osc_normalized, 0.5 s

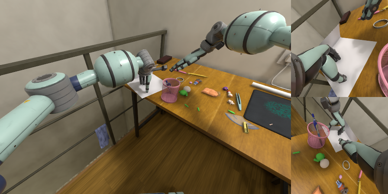R 681 -266 828, -6 -13 -99, 42 90 -14, 29, tips 55 104 74, 27 143 97, 4 153 102, -17 145 98. L 688 -33 755, 0 0 -100, -100 -5 -1, 60, tips 15 -9 124, 21 -84 125, 4 -84 125, -12 -85 122. Camera 132 -4 1123, 78 -3 -63, -4 -100 0

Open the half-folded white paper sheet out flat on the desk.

[0.000, 0.000, 0.000, 0.000, 0.000, 0.000, 0.39, 0.000, 0.000, 0.000, 0.000, 0.000, 0.000, 0.000, 0.000, 0.000, 0.000, 0.000, 0.000, -0.015, -0.077, 0.001, -0.004, -0.003, 0.331, -0.26, 0.000, 0.000, 0.000, 0.000, 0.000, 0.000, 0.000, 0.000, 0.000, 0.000, 0.000, 0.000]
